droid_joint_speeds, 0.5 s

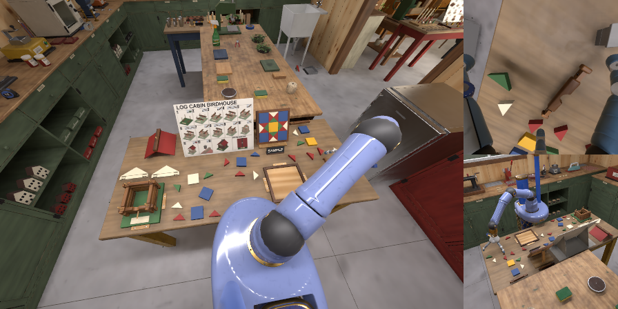R joints 58 56 -2 74 -4 43 -145, 357 -522 42, 0 -14 -99, 1 99 -14, 142, tips 0 -104 131, 90 52 132, -90 52 133. Torso joints 596. Base. Head -8 55. Camera 11 141 769, 57 -8 -82, -14 -99 0

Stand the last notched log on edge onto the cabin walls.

[0.00, 0.09, 0.00, -0.01, -0.01, -0.08, 0.02, 0.00, 0.000, 0.000, 0.000, 0.000, 0.000, 0.000, 0.000, 0.000, 0.000, 0.000, 0.000, 0.000, 0.000, 0.00, 0.00]
